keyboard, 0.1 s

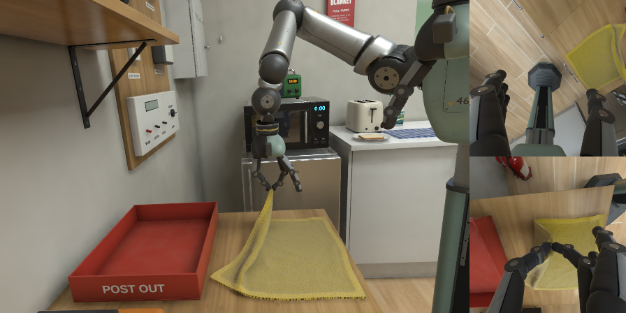R 77 292 763, 0 100 1, 100 0 -6, 0, tips 0 -4 145, 23 78 145, 0 14 146, -23 78 145. L 289 78 402, 0 100 0, -67 0 74, 126, tips 0 76 145, 23 -74 147, 0 -74 147, -23 -74 147. Camera 414, -2 26 97, 100 7 0

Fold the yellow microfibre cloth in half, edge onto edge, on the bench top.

R> d14 f7
